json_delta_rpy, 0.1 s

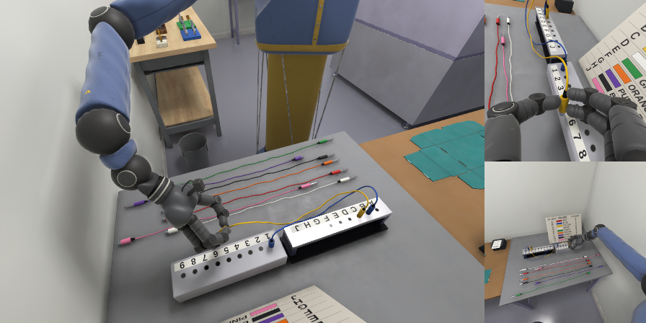R 925 -156 128, 5 71 -70, 97 12 19, 8, tips 0 -18 158, 15 11 160, -15 13 160. Base. Camera 1154 -40 652, -66 -17 -73, -19 98 -5

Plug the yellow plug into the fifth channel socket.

{"arm": {"position": {"x": 8.2, "y": 3.5, "z": 4.8}, "rotation": {"roll": 5.3, "pitch": 1.9, "yaw": 0.2}, "grip": 0.00}}
